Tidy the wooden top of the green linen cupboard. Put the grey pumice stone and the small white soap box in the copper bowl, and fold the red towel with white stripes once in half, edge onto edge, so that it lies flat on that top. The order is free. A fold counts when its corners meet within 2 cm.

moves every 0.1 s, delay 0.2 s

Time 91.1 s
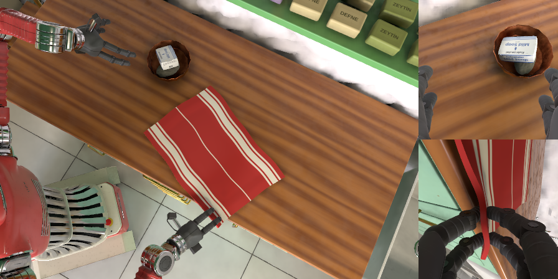C576 R501785259567553552541415532000t519490649i518504648m482505648r482491647e422746157 L423748396551577539561500420126t519574647i518426647m482426647r482574646e327739406

hold
hold
hold
hold
hold
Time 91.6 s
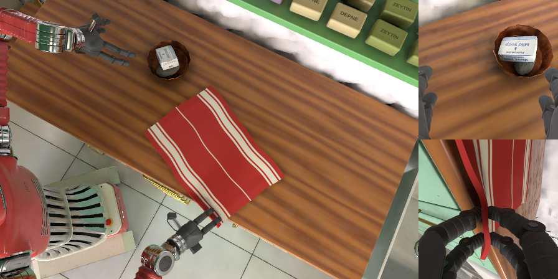C576 R501785259567553552541415532000t519490649i518504648m482505648r482491647e422746157 L423748396551577539561500420126t519574647i518426647m482426647r482574646e327739406

hold
hold
hold
R499490502495496497500
R499482504489492493500
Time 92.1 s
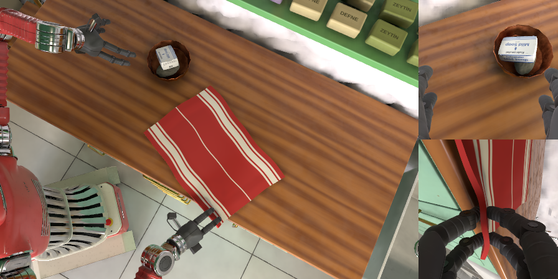C576 R501785259567553552541415532000t519490649i518504648m482505648r482491647e422746157 L423748396551577539561500420126t519574647i518426647m482426647r482574646e327739406

R498474507484488489500e498478510
R497471510481485487500
R495468514480484487500
R492468519478483486500
R490468523478483486500
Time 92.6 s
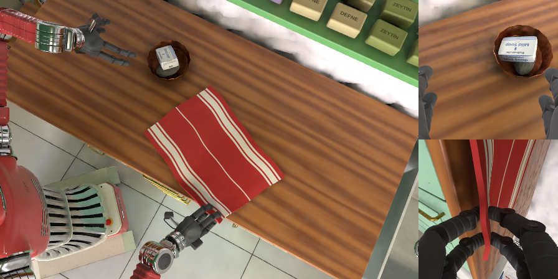C576 R501776262566554552522420556000t519490649i518504648m482505648r482491647e421738161 L423748396551577539561500420126t519574647i518426647m482426647r482574646e327739406

R488470525479483486500e498476522
R485474527480482486500e498477524
R482476531479482485500
R480479534479482486500
R480483536479482486500
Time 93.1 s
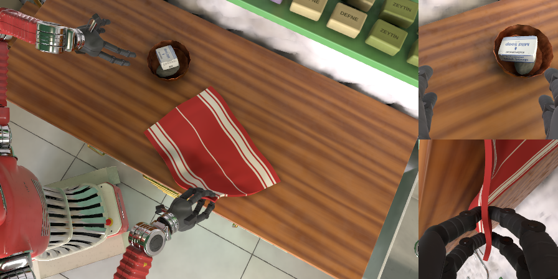C576 R495760275564558551480449584000t518490649i518504648m482505648r482491647e420726172 L423748396550577539561500420126t519574647i518426647m482426647r482574646e327739406

R480487536480482486500e498482532
R477490536480482487500e497483532
R474494536480481486500e497486531
R473499535480481486500e497489530
R472502534480481487500e496490530
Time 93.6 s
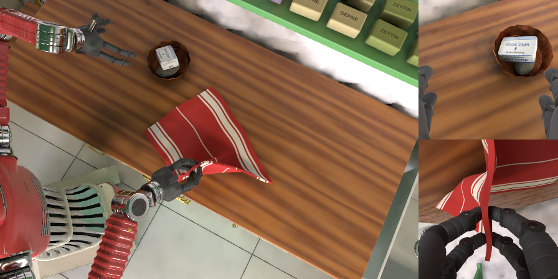C576 R484752295562562548443494582000t518490649i518504648m482504648r482491647e419716189 L423748396551577539561500420126t519574647i518426647m482426647r482574646e327739406

R470503532481481487500e494490529
R469506530480480487500e494492527
R471510527480480487500e495494526
R474515526480479487500e496496526
R476518524480479487500
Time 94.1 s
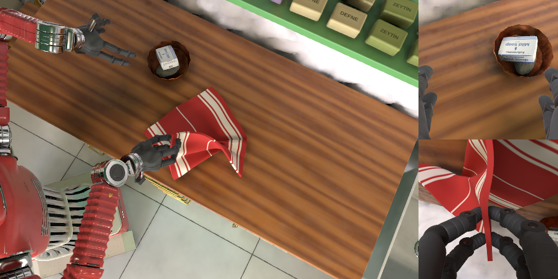C576 R469754313561564547422537550000t518490648i518505648m482504648r482491647e417710205 L423748396551577539561500420126t519574647i518426647m482426647r482574646e327739406

R479521522481480487500
R483522518482480488500
R485524513482481488500
R488522509484482489500e498502516
R491521506485483490500
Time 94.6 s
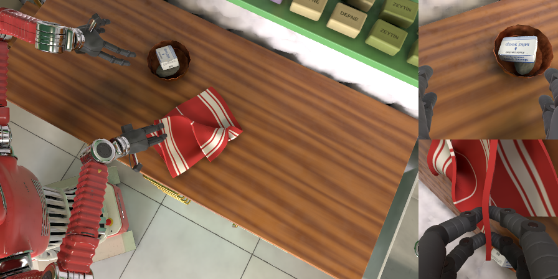C576 R457766326558567545425566499000t517490648i518505648m482504648r482491647e416710219 L423748396551577539561500420126t519574647i518426647m482426647r482574646e327739406

R493520504487485491500
R495516502490488493500
R497511501493492496500
R498504501496496498500
R499500501499499499500
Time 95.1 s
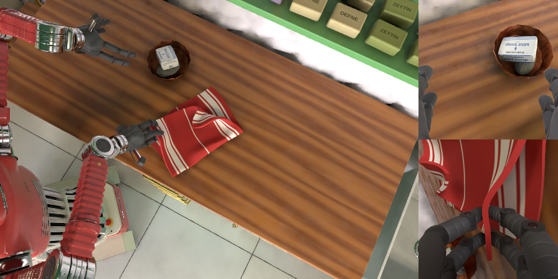C576 R452778330557569544443572461000t517490648i518505649m482504648r482491647e416712225 L423748396551577539561500420126t519574647i518426647m482426647r482574646e327739406

Rt501525487i500467479m500468480r500531483
R499498499t501528484i500463475m500464476r500535479
Rt501531481i500460470m500460471r500538474
Rt501535477i500455463m500456464r500543468
R497499499t501537474i500452458m500453459r500546463
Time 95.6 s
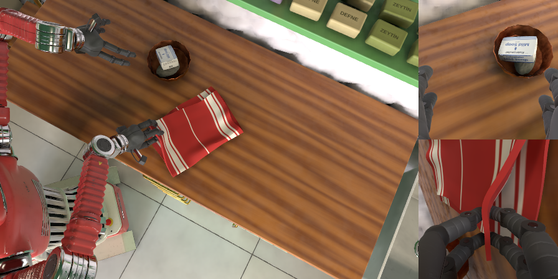C576 R452779330557569544446572457000t517491648i518505649m482504648r482491647e416712226 L423748396551577539561500420126t519574647i518426647m482426647r482574646e327739405

R495501498
R494501498m500454460r500545464
R494502498499500500500i500453459
R495502498t501536475
R495502498
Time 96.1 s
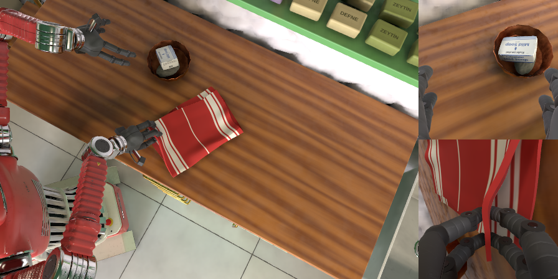C576 R451780329557569544446572457000t518492647i518504648m482503647r482492646e416712225 L423748396551577539561500420126t519574647i518426647m482426647r482574646e327739406

R497500498
hold
hold
hold
R496499498
R492499496
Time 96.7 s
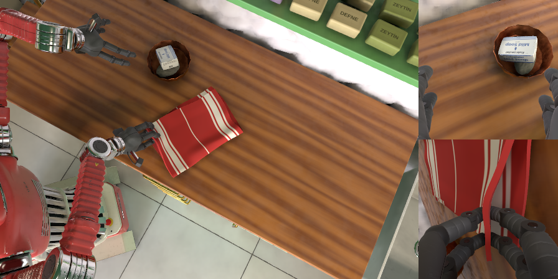C576 R449781329557570544446572457000t518492647i518504648m482503647r482492646e416711225 L423748396551577539561500420126t519574647i518426647m482426647r482574646e327739406

R491498495
R493498496
R496498498e502501498
R498498499e503502499
hold
